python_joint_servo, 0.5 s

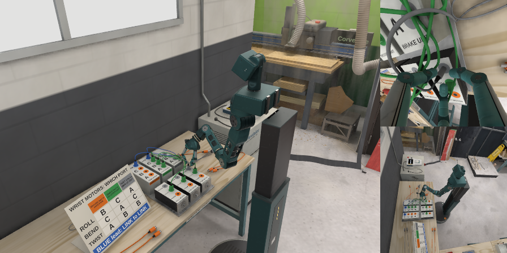R joints 24 13 103 54 -97 141, 452 -14 124, -6 39 -92, -79 -58 -20, 30, tips 0 -23 152, 19 11 152, -22 12 153. Torso joints 752. Base. Camera -559 1183 1252, 56 -67 -48, -78 -63 -2
arm.servo_j([0.415, 0.221, 1.795, 0.938, -1.684, 2.468])
arm.gripper.move(0.030)
arm.move_thumb(0.000, -0.023, 0.152)
arm.move_index(0.019, 0.011, 0.152)
arm.move_middle(-0.022, 0.012, 0.153)
torso.move(0.752)
base.move(0.000, 0.000, 0.000)

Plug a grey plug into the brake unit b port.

arm.servo_j([0.457, 0.296, 1.867, 0.976, -1.799, 2.570])
arm.gripper.move(0.029)
arm.move_index(0.020, 0.011, 0.152)
arm.move_middle(-0.020, 0.012, 0.152)
